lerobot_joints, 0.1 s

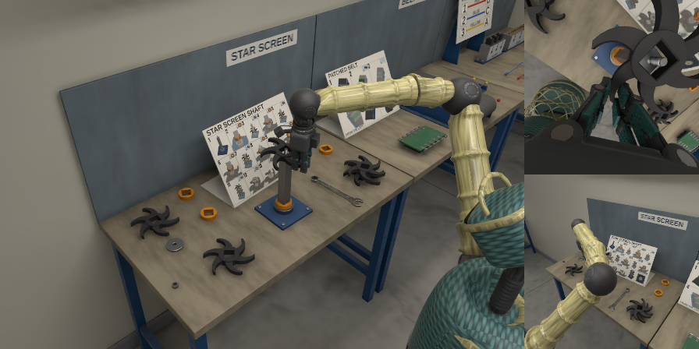R joints 153 39 49 101 126 93 39, 659 -245 257, 6 -14 -99, 9 -98 15, 15. Torso joints 330. Base. Camera 212 806 1062, 39 -70 -60, -87 -49 0
{"j1.pos": 153.1, "j2.pos": 39.1, "j3.pos": 49.2, "j4.pos": 101.0, "j5.pos": 126.4, "j6.pos": 92.9, "j7.pos": 38.5, "grip.pos": 13, "t1.pos": 329.9, "forward.pos": 0.0, "left.pos": 0.0, "turn_left.pos": 0.0}

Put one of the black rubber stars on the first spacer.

{"j1.pos": 153.1, "j2.pos": 39.2, "j3.pos": 49.2, "j4.pos": 101.3, "j5.pos": 126.1, "j6.pos": 92.7, "j7.pos": 38.7, "grip.pos": 0, "t1.pos": 329.8, "forward.pos": 0.1, "left.pos": 0.0, "turn_left.pos": 0.0}
